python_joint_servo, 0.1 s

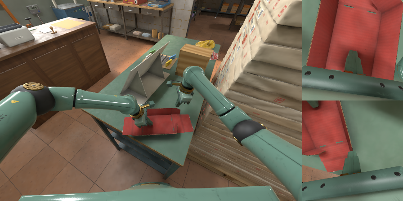R joints 48 21 -38 82 92 -126 -11, 517 -168 82, -1 15 -99, 100 0 -1, 0. L joints 81 20 -115 87 99 -38 -16, 437 -7 17, 0 -48 -88, -100 0 -1, 0. Torso joints 377. Base. Head -2 50. Camera 128 -2 590, 64 -2 -77, -3 -100 0
right.servo_j([0.831, 0.364, -0.668, 1.428, 1.613, -2.204, -0.189])
right.gripper.move(0.000)
left.servo_j([1.407, 0.342, -2.008, 1.517, 1.732, -0.669, -0.275])
left.gripper.move(0.000)
torso.move(0.377)
base.move(0.000, 0.000, 0.000)
head.move(-0.032, 0.875)

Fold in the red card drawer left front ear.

right.servo_j([0.854, 0.308, -0.645, 1.235, 1.468, -2.065, -0.392])
left.servo_j([1.389, 0.331, -2.011, 1.494, 1.737, -0.669, -0.290])
